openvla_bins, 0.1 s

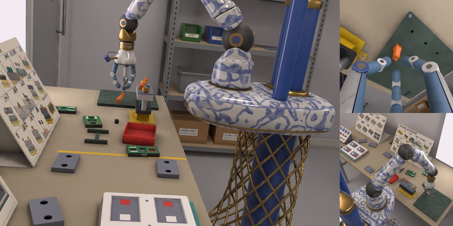R -190 -112 1535, -11 95 28, -23 -30 93, 24, tips 0 -20 147, 17 10 147, -17 10 147. Base. Camera 426, 12 -95 -29

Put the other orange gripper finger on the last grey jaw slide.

128 129 128 127 134 130 43 128 128 128 128 128 128 128 128 128 128 128 128
